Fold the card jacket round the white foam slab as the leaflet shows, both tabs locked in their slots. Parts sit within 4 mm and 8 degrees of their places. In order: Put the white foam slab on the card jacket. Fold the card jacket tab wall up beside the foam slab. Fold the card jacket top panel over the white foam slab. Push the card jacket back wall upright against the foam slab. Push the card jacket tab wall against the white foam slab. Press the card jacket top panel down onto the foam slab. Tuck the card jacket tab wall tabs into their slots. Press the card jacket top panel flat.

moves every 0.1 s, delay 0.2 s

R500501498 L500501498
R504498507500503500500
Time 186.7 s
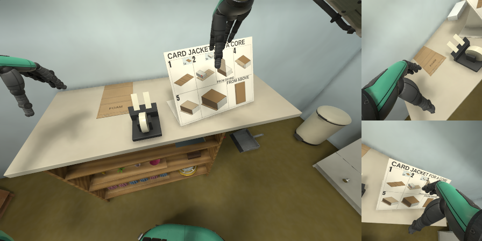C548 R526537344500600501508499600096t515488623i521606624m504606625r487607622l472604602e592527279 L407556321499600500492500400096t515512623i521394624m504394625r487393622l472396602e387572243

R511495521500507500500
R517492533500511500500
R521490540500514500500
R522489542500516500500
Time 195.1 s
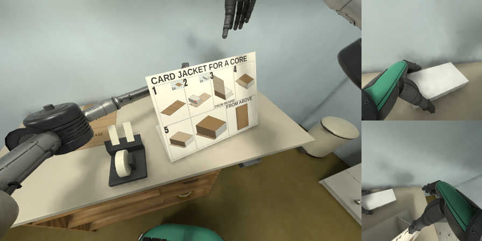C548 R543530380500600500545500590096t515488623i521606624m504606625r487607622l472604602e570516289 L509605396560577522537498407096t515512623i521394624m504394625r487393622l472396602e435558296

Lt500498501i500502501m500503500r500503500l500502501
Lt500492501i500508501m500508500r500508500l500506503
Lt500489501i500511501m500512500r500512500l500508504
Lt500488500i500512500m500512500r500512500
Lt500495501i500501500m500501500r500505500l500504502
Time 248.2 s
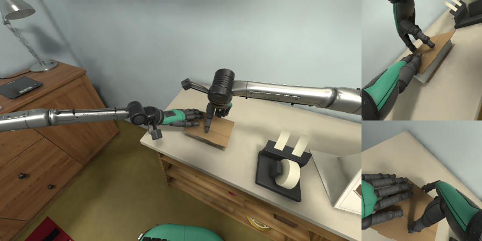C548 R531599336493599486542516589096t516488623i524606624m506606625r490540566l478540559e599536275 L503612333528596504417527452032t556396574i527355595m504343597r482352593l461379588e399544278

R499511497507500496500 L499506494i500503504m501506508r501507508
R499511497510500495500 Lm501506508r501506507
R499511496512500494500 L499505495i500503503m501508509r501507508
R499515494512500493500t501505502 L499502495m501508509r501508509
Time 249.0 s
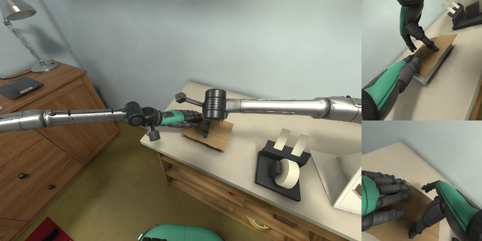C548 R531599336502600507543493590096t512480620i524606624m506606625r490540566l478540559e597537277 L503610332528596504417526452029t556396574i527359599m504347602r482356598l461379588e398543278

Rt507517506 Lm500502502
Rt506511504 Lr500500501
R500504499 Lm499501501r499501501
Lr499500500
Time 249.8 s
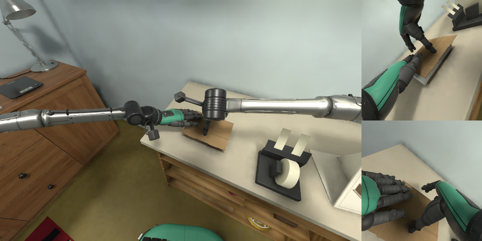C548 R530598335502600507543493590096t516489623i524606624m506606625r490540566l478540559e598536276 L502609331528596504416526452029t556396574i527357597m505349605r483358601l460379588e397542277

R501508501494501502500 L486499480499501501500m500498498r500497497
R501508501494501502500 L482501472499502500500r500498497l499496495
R501508501494500502500 L479502467m501499499e484499481
R501507501495500502500t503508502 L478502464500501500500e483497478
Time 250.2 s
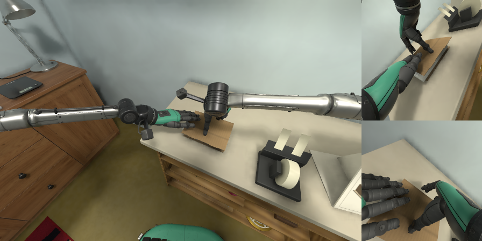C548 R530599336498600497543503590096t515488623i524606624m506606625r490540566l478540559e598537276 L497607325525597501414523453029t556396574i527357597m504347603r482356599l461382591e391541271

R501506500497500502500 L480502464500501500500
L483503467
L488507470
Rt502507502 L500517472499497501500
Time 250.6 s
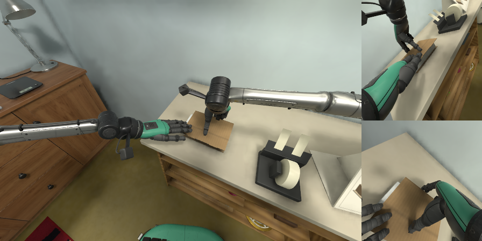C548 R530601336494599490542511590096t516489623i524606624m506606625r490540566l478540559e598537276 L488607311525597502414523455030t556396574i527357597m505347602r482355597l460380588e382540258

L513524474499494501500
L525525480499492500500
L530521488500490500500e518537517
Rt502507502 L529513496501490500500e520535517
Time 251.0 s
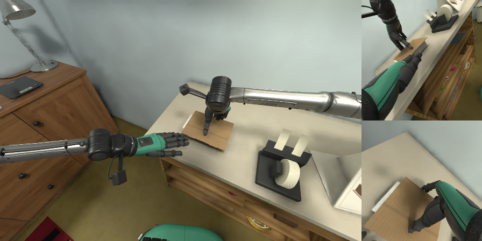C548 R530601336494599490542511590096t516488623i524606624m506606625r490540566l478540559e598537276 L489614300524597502416522450030t556396574i527357597m505347602r482355597l460379588e383546257

L525506501501491500500e520527518
L521503504501492500500e519520518
L517503504501494500500
Rt501507502 L509502502
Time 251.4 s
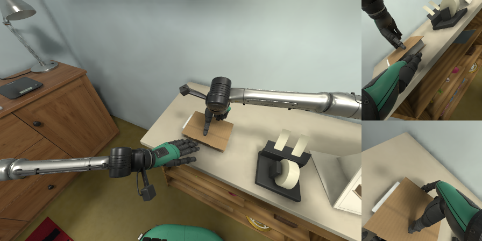C548 R530601336494599490542511590096t516488623i524606624m506606625r490540566l478540559e598537276 L500619299524597505424522439030t556396574i527357597m505347602r482355597l460379588e389558263

hold
Rt501507502
L500501499
R501504499500500499500
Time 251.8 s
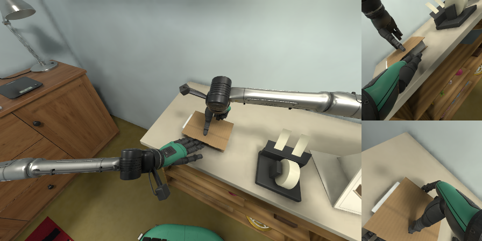C548 R530601336494599490542511590096t515488623i524606624m506606625r490540566l478540559e598537276 L503619300524597507427523436030t556396574i527357597m505347602r482355597l460379588e391560264

R501502500498500500500 L501501500
R500501500498500501500 L501501501
L501501502
R500501498500500500500t500503500 L502501501
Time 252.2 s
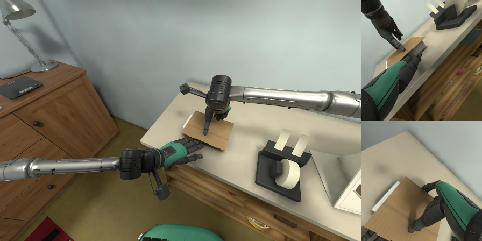C548 R530601336494599488542514590096t516491624i524606624m506606625r490540566l478540559e598537276 L504619301524597507427523436030t556396574i527357597m505347602r482355597l460379588e392560264

Ri500499500 L503501500
Rt500502500 L504501501m499499498
L505501501
R500501497t500501500 L505501500m499499499
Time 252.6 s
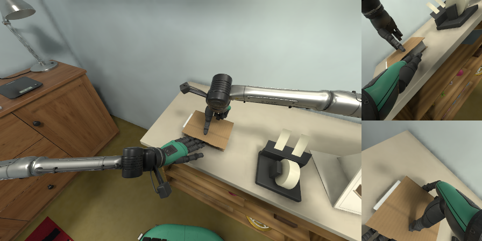C548 R530601336494599487542514590096t516492624i524605625m506606625r490540566l478540559e598537276 L505619302524597507427523436030t556396574i527357597m505347603r482355597l460379588e393560265

R498501494t500501500 L504501499r501501501l500501500
R496502491i501502499
R495502490 L501501499
R495503489i501503499 L501501499m500499498r500500501l499496495
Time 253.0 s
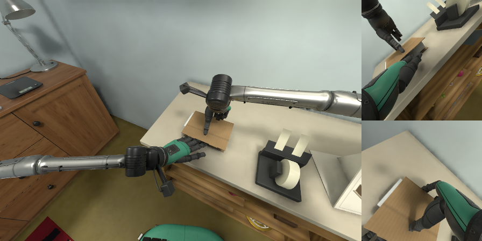C548 R530600334494599488542514590096t516492623i523604625m506606625r490540566l478540559e598537276 L506619302524597507427523436030t556396574i527357597m504346602r483356598l461381590e394561266

R496503490
R496503491 Lm500499499r500499499
Rt500499500 Lm500500499r500499498
Rt500498499
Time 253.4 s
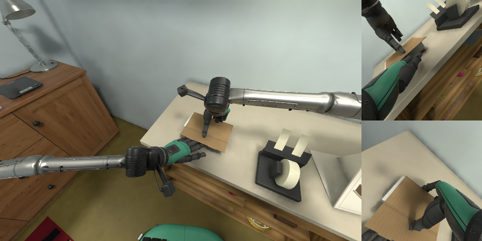C548 R529600332493599488542514590096t516494624i524607624m506606625r490540566l478540559e598537276 L506619302524597507427523436030t556396574i527357597m505347602r483356599l460380589e394561266

Ri500498500
Lm500499499r499499500
Rt500500501i500498501 Lm499500500r499500501
Rt500501501i500498501 Lr499499499
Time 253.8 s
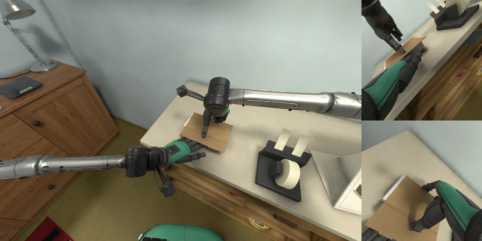C548 R528600331493599488542514590096t516493623i524607624m506607625r490540566l478540559e598537276 L506619302524597507427523436029t556396574i527357597m505348603r483356598l460380588e394561266

Lm499499499r499500500
Rt500499499 Lm500498498r499499499
Ri500497501 Lr499498498
Lm500497497
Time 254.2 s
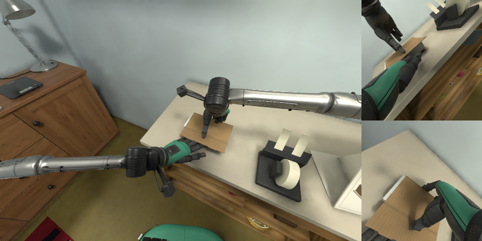C548 R528600331493599487542514589096t516494624i524607624m506607625r490540566l478540559e598537276 L506619302524597507427523436029t556396574i527357597m504349604r483356599l460379588e394561266

R499503497i500496501 Lr498498497
Lm500496496r498498497
Lr498498496
Lm500496495r499497495
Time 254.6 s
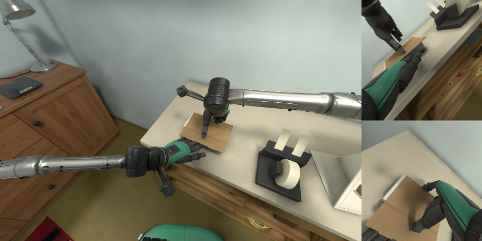C548 R528600331493599487542514589096t516493623i524606624m506607625r490540566l478540559e598537276 L506619302524597507427522436029t556396574i527357597m505348604r482356599l460379588e394561266

R499502497500500500500 Lm499496495r500497496
Lr501498497
Ri500496502 Lm499496495
Lm498496494r501500500
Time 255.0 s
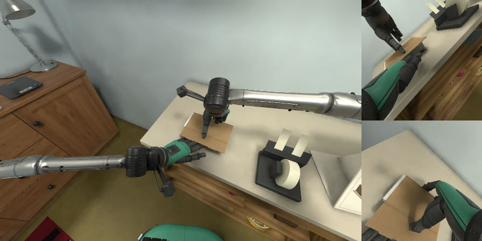C548 R528600331493599487543514589096t515493623i524606624m506607625r490540566l478540559e598537276 L506619302524597507427522436029t556396574i527357597m505348603r482357600l460379588e394561266

Lr500501500
Ri499495502 Lm498495494
Lm498496496r500500499
Rt501499500i499494502 Lm498496496r499496494
R499503497t501500500 Lm498495494
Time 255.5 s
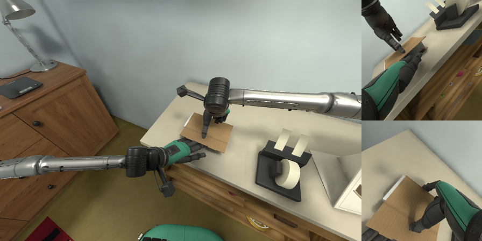C548 R528600331493599487543514589096t515493623i524607624m506607625r490540566l478540559e598537276 L506619302524597507427522436030t556396574i527357597m505347603r483360603l460379588e394561266

Ri500494502 Lm498496495
Lm498497496r500496495l500501500
Lm497497496
Lm497497495
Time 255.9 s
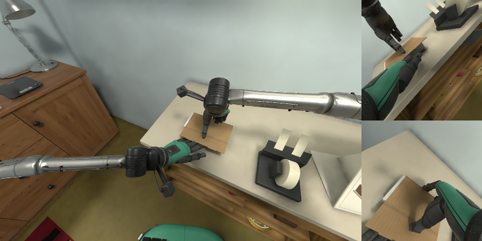C548 R528600331493599488543514589096t515492623i523606624m506607625r490540566l478540559e598537276 L506619302524597507426522436030t556396574i527357597m505347603r482358602l460379588e394561266

Lm497496493l499496495
Ri500494502 Lm497495492
Lm497495494
Lm497494492
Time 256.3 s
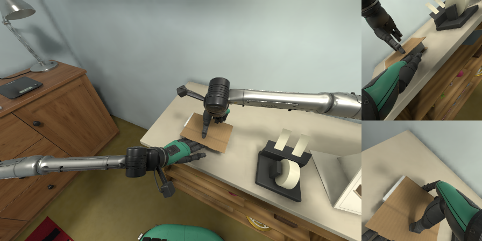C548 R528600331493599488543514589096t516492623i524606624m506607625r490540566l478540559e598537276 L506619302524597507426523436030t556396574i527357597m505347602r483358601l461381590e394561266

hold
Lm497495494
Lm497494493
hold
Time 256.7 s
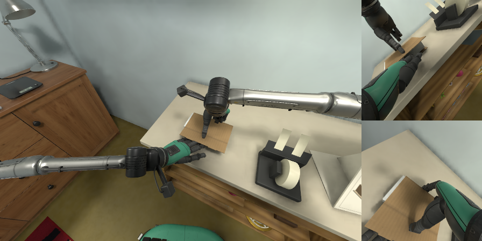C548 R528600331493599488543514589096t516492623i524605624m506607625r490540566l478540559e598537276 L506619302524597507426522436030t556396574i527357597m505346601r483358601l460380588e394561266

Lm497496495
R499503497 L498499498
R500503499 L493500494
R501503500499500500500 L481500489500502500500
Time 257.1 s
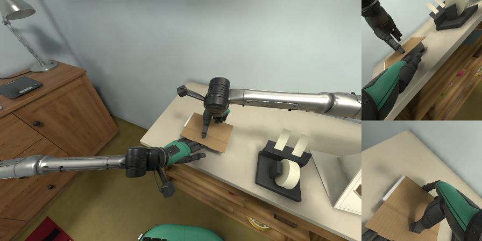C548 R528600331493599488543514589096t516491623i524605624m506607625r490540566l478540559e598537276 L506619302524597507426522436030t556396574i527357597m505346602r483358601l460379588e394561266

Ri500497501 L467500485500507500500
Ri500499500 L460496488500510500500m500498498l500498497
L462491495499511500500m502502503
R500502499t499498501i500501500 L467486500499512500500m502504505e487463490
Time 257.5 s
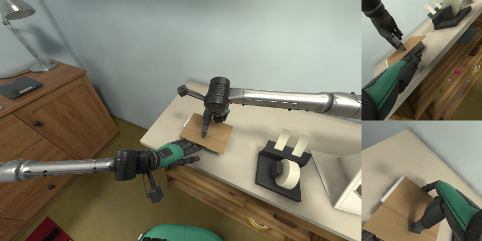C548 R529601332493599487543515589096t516491623i524602626m506607625r490540566l478540559e598537276 L496619297524597506422522441032t556396574i527357597m502343597r483358601l460379588e384553257

Rt499497500i500504499 L476479509499509499500m502504505e493468497
Ri500506498 L485472517499506499500m501502503
L499478522
Ri500503499 L510490524
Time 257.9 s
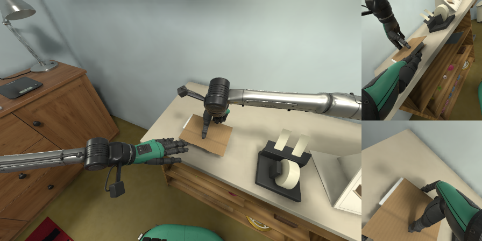C548 R528601332493599487542515589096t515488623i524602626m506607625r490540566l478540559e598537276 L484611300525597502415523453030t556396574i527357597m504347602r483358601l461380588e379540251

L519499529m500499499
Rt499500500 L524501534m500499498
L527502536501499500500
L527501536501498500500e532502541
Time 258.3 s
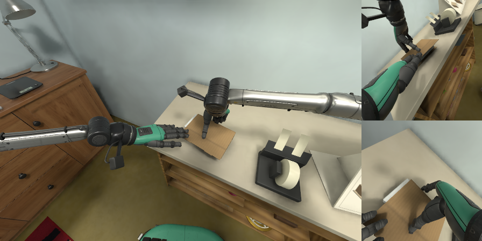C548 R528601332493599487543515589096t515488623i524605625m506607625r490540566l478540559e598537276 L489606312525597500414523455030t556396574i527357597m504346601r483358601l461380588e385540263

L524501531501498500500m500499498
Rt500499500 L519501525501498500500m500499498
L512501515m500498497
hold
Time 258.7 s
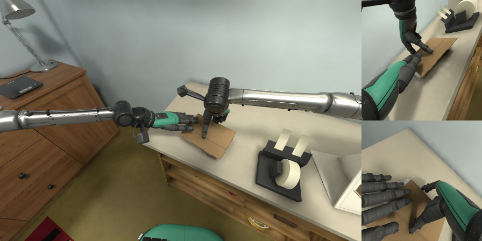C548 R528601332493599487543515589096t515488623i524605625m506607625r490540566l478540559e598537276 L498606325525597501414523454029t556396574i527357597m504348604r483358601l461380588e394540274

L501500499m500497496
hold
hold
Rt501500500
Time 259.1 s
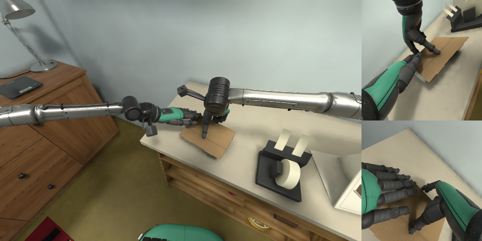C548 R528601332493599487543515589096t515488623i524605625m506607625r490540566l478540559e598537276 L501606330526597501415523453029t556396574i527357597m504349605r483358601l461379588e397540277

hold
Rt501501500
Rt500500499
hold
Rt500498499
Rt500497499
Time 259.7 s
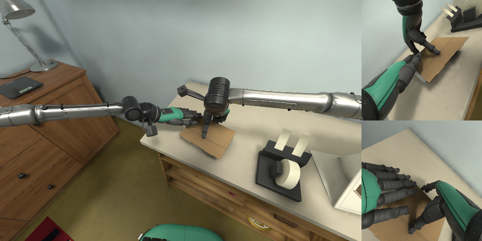C548 R528601332493599487542515589096t515488622i524605625m506607625r490540566l478540559e598537276 L501606330526597501415523453029t556396574i527357597m504349606r483358601l461379588e397540277

Rt500496498 L501502497500501501500
L500505498500506500500
Rt500499499 L501507498500510500500
Rt499500500 L501507499501511499500
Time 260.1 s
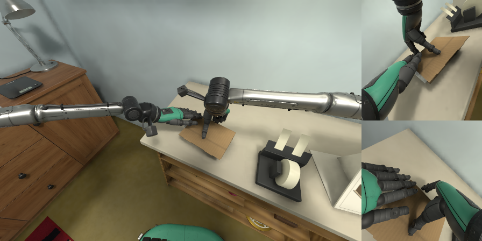C548 R529601332493599487543515589096t515484621i524605625m506607625r490540566l478540559e598537276 L501607330525597501414523454029t556396574i527357597m504349606r483358601l461379588e397541277

L501508498501510499500
Rt500501501 L500511497m501498497r500498496
Rt500503502 L500513497
R501501499t501504503 L500511496m502499498r500499497
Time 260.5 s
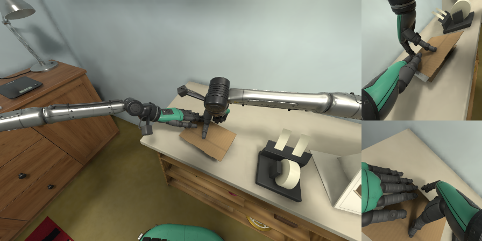C548 R529601332493599487543515589096t514483620i524605625m506607625r490540566l478540559e598537276 L502609330527596499409525467030t556396574i527357597m503347603r482356599l461379588e398546277

R501499498 L500509496r501500498
R500493494502503498500 L500507497498501503500m502500499r501503502l500501500
R500487489505505497500 Lm502501500r501501499
R500488484508507496500 L499506496m502501500r501504502
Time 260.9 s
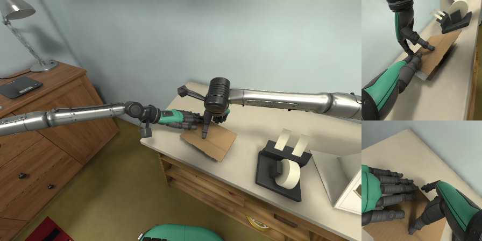C548 R529600331493599487543514589096t515488623i524605624m506607625r490540566l478540559e598537276 L502611331529596500410527467031t556396574i527357597m503344599r482354596l461379588e399547277

R501491482509507495500 Lm502501499r501503501l499496495
R500497481505507496500 Lm502501499r501501499
R499502483501506498500 Lm502500498r501498497
R500507489499503500500 Lm501501499r502502502
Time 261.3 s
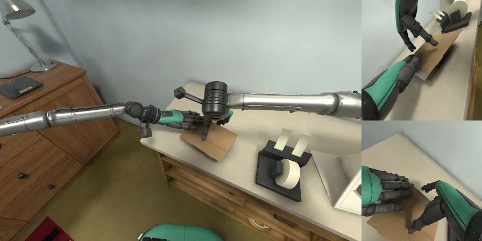C548 R529596326499600499552502585096t515488623i524605624m506607625r490540566l478540559e597535277 L502611330529596499409527467032t556396574i527356596m504343597r482354594l461381590e399547277

R500509495 L500501498m501503502r501503504
R500506498499500501500 L500493498r501504505
R500502499 L495488502499501502500i499502503m500503504r501503505
R500502499m501499500 L481491514500506502500m499502505r501502504
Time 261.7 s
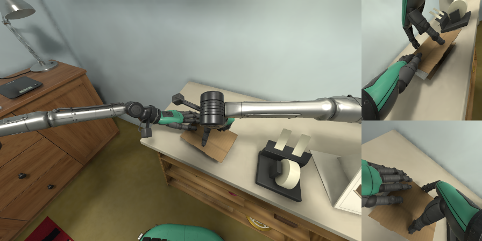C548 R529598322499600498556502583096t515488623i524605624m506607625r490540566l478540559e597536277 L502611330528596498409526468032t556396574i527355595m506344596r482354593l461379588e399546277

L467498524500510501500i500501500r500500502e507511503
L462503528499511500500i500500499m499502504e511512506
Rm500498501 L467508525500510500500m499501502r499499500
L481521513500506500500i500499499
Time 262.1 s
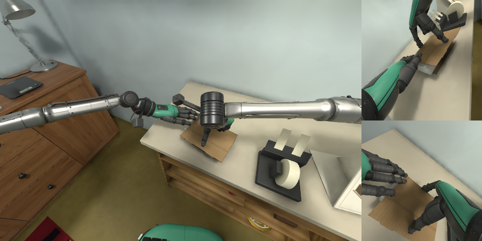C548 R529598322499600498556502583096t515488623i524605624m506607625r490540566l478540559e597537277 L492608337526596495406524477030t556396574i526358598m505346601r483356598l461379588e398548277

L496529502
Rt499501500 L503524496
Rm501498501 L506514494501500501500r500500499
L505506494
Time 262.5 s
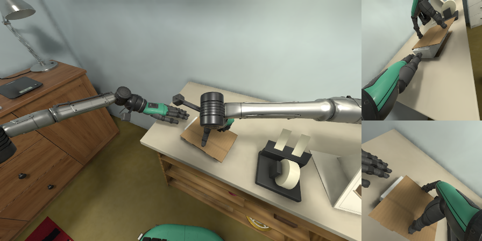C548 R529598322499600498556502583096t515488623i524605624m506607625r490540566l478540559e597537277 L486617342526596493405525483030t556396574i527357597m504347602r482355598l461379588e402554277

L505502495r500500499
L504500496
Rm501497501 L503500496
L502500497r500500501
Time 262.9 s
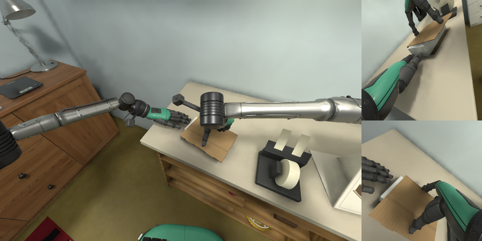C548 R529598322499600498556502583096t515488623i524605624m506607625r490540566l478540559e597537277 L488619341525596493404524484030t556396574i527357597m504347602r482355597l461379588e402555278

Rt501500500 L502500497
Rm500497500
hold
hold
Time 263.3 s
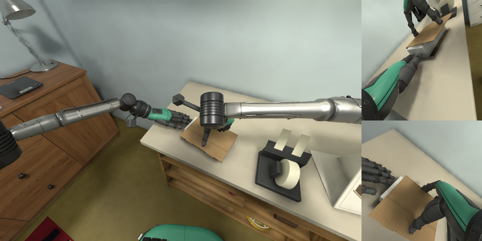C548 R529598322499600499556502583096t515488623i524605624m507607626r490540566l478540559e597537277 L489619340525596493404524484030t556396574i527357597m504347602r482355597l461379588e402555278

hold
Ll500501500
L500500499
Ll500498497
L500500499l499496495
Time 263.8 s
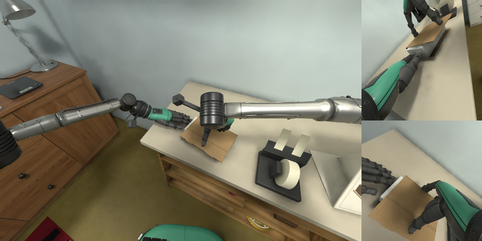C548 R529598322499600498556502583096t515488623i524605624m506606625r490540566l478540559e597537277 L489619340525596493404524484030t556396574i527357597m504347602r482355598l461381590e402554278

hold
Rm500497501
hold
R499503498 L498500497
R499505498 L497500494
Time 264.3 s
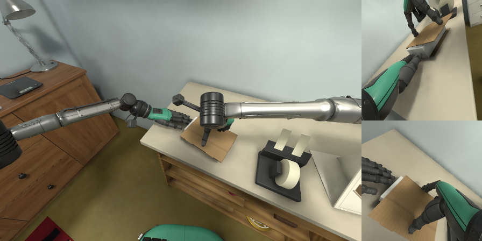C548 R529598322499600498556502583096t515488623i524605624m506606625r490540566l478540559e597537277 L489619340525596493404524484030t556396574i527357597m504347602r482355598l461380588e402554278

R499506497 L498500493
R498506497 L500501494
R498505496 L502501496
R497505495 L503501496
